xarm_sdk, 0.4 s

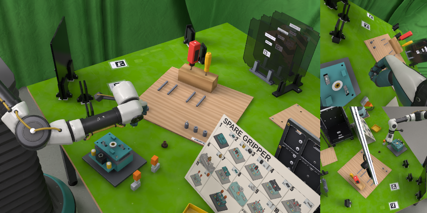R 447 -421 164, -2 -15 -99, 74 67 -12, 0, tips 15 46 122, 23 51 124, 6 49 124, -10 43 56, -22 42 51. Base. Camera -92 -1220 1088, 48 58 -66, 78 -62 3
arm.set_servo_cartesian([446.8, -421.1, 164.1, -173.2, 5.5, 132.8])
arm.set_gripper_position(0)
arm.move_thumb(15.3, 46.0, 122.2)
arm.move_index(22.7, 50.7, 124.3)
arm.move_middle(6.1, 49.2, 124.1)
arm.move_ring(-10.3, 42.5, 56.2)
arm.move_little(-21.8, 41.7, 51.0)
base.move(0.0, 0.0, 0.0)

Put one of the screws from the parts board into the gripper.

arm.set_servo_cartesian([402.0, -459.2, 141.2, -172.5, 5.6, 140.5])
arm.move_thumb(16.0, 49.6, 120.9)
arm.move_index(22.8, 49.0, 123.8)
arm.move_middle(6.0, 47.8, 123.4)
arm.move_ring(-10.7, 42.1, 55.9)
arm.move_little(-21.3, 41.7, 50.9)
base.move(0.1, -0.1, 0.0)
